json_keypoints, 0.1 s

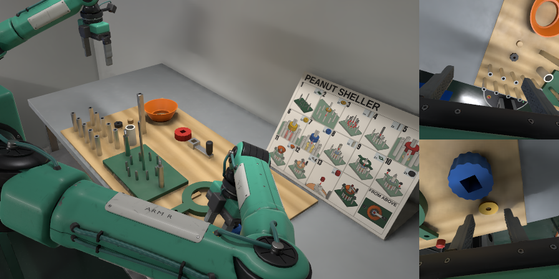R 421 -357 34, -42 15 -90, -34 -94 0, 48. L 622 332 238, 0 0 -100, 0 -100 0, 110. Camera -71 -777 723, 63 55 -54, 66 -75 1
{"right": {"points": [470.6, -374.6, 142.0, 432.2, -325.1, 34.2, 409.3, -388.8, 34.4]}, "left": {"points": [622.0, 332.3, 358.3, 621.8, 267.5, 238.2, 621.9, 397.5, 238.4]}}

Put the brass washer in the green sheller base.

{"right": {"points": [471.5, -373.5, 137.2, 433.3, -324.0, 29.4, 410.4, -387.6, 29.5]}, "left": {"points": [621.8, 332.5, 358.2, 621.7, 267.7, 238.2, 621.8, 397.7, 238.3]}}
